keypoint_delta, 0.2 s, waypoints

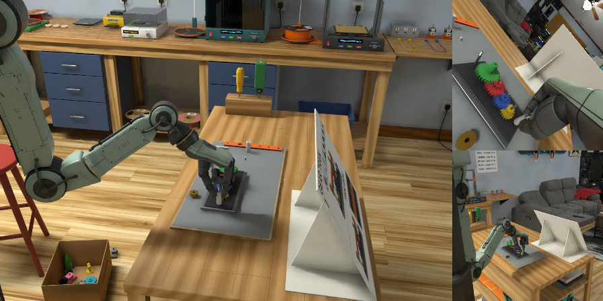R -12 670 1026, 8 98 -16, 100 -8 5, 1, tips 20 42 149, 22 70 150, 8 54 78, -13 51 69. Base. Camera 740, 1 47 88, 100 -1 0

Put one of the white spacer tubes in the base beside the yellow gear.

R500503500505500500496500500t501506499i501494498m500500500r500500500 B500500500
